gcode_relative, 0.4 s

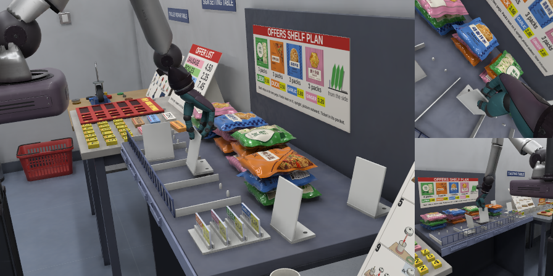R 483 44 113, -23 -9 -97, 96 13 -24, 0, tips 16 38 124, 22 54 125, 4 52 125, -12 50 121, -27 50 109. Base. Camera 124 -1280 527, 27 92 -30, 95 -31 -8

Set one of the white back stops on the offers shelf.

G91 G1 X0.0 Y-1.1 Z-15.0 A0.0 B0.2 C0.8 S0.1
